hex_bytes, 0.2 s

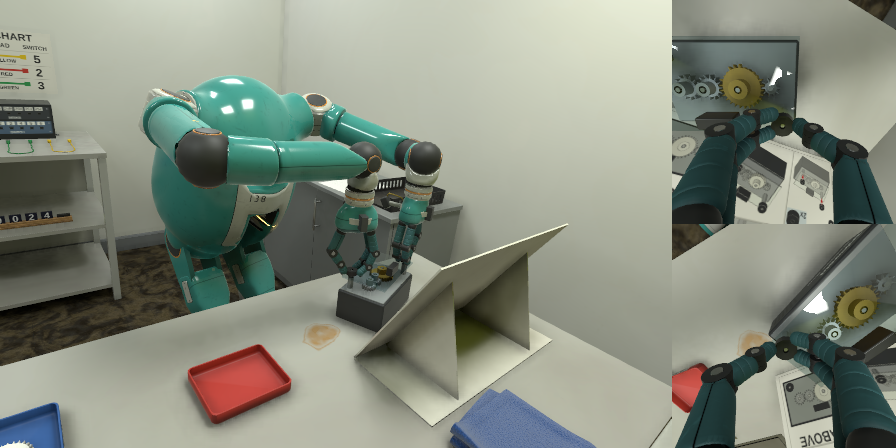R 69 396 787, 0 100 -1, 96 0 29, 15, tips 0 -16 145, 12 15 145, -12 17 146. L 202 397 875, -2 100 1, 53 1 84, 15, tips 0 17 145, 12 -14 146, -12 -16 146. Base. Camera 519, 3 35 93, 100 -9 0

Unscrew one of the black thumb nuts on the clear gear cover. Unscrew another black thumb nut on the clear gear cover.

800800800800800895FBF80078282E80086A8258008798287FD7FB7FA8097FB8A0FD180088A83280079E82380078A823800800800
